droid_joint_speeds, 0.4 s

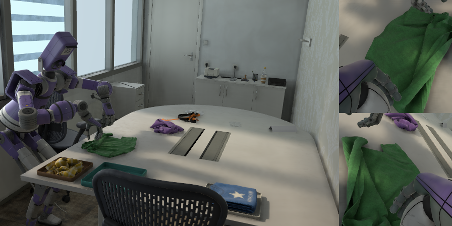R joints 94 51 -67 117 68 -68 12, 478 -105 85, -8 -9 -99, 63 77 -11, 29, tips 15 25 124, 21 69 125, 4 69 125, -13 69 122. L joints 96 60 -68 129 66 -80 38, 426 160 98, -24 12 -96, -85 46 27, 24, tips 15 -28 124, 21 -67 125, 4 -68 125, -12 -69 121. Torso joints 329. Base. Camera 1460 -1847 782, -27 93 -26, 95 29 6

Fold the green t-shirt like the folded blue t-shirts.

[0.08, -0.18, -0.04, 0.05, -0.19, -0.41, 0.73, 0.70, 0.000, 0.000, 0.000, 0.000, 0.000, 0.000, 0.000, 0.000, 0.000, 0.000, 0.000, 0.000, 0.01, -0.09, 0.01, -0.19, -0.04, -0.08, 0.15, 0.72, 0.000, 0.016, 0.003, 0.000, -0.006, 0.003, 0.000, -0.003, 0.000, 0.000, 0.000, 0.000, 0.000, 0.000, 0.000, 0.000]
